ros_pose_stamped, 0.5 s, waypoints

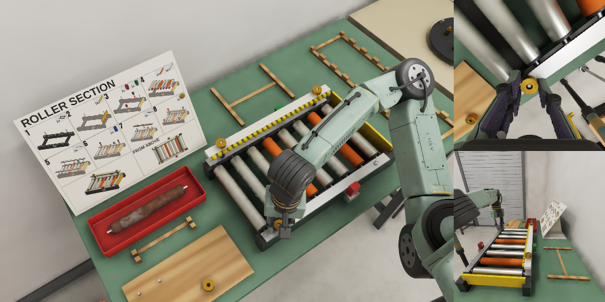R 475 197 943, 0 0 -100, -63 -78 0, 26. Base. Camera 236 486 1815, 46 -29 -84, -55 -84 -2
pose: {position: {x: 0.4749, y: 0.1970, z: 0.9429}, orientation: {x: 0.943, y: -0.332, z: 0.000, w: 0.001}}
gripper: {position: 0.0259}
base: {forward: 0.0000, left: 0.0000, turn_left: 0.000}

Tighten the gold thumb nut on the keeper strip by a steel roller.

pose: {position: {x: 0.4748, y: 0.1969, z: 0.9448}, orientation: {x: 0.868, y: -0.497, z: -0.001, w: 0.001}}
gripper: {position: 0.0159}
base: {forward: 0.0000, left: -0.0001, turn_left: 0.000}
